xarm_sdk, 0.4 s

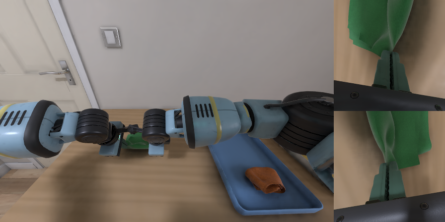R 569 40 805, 46 6 -88, 89 1 46, 2. L 569 180 805, 46 -5 -89, -89 -1 -46, 2. Base. Head 0 32. Camera 249 0 1175, 85 0 -53, 0 -100 0
right.set_servo_cartesian([569.4, 40.0, 805.1, 152.3, -2.8, 92.0])
right.set_gripper_position(19)
left.set_servo_cartesian([568.9, 179.7, 805.1, -152.4, -2.6, -90.8])
left.set_gripper_position(17)
base.move(0.0, 0.0, 0.0)
head.move(0.0, 32.0)

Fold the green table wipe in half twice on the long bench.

right.set_servo_cartesian([561.0, 40.2, 788.5, 152.3, -2.7, 92.0])
right.set_gripper_position(5)
left.set_servo_cartesian([559.0, 179.8, 788.9, -152.0, -2.6, -90.8])
left.set_gripper_position(2)
base.move(0.0, 0.1, 0.0)
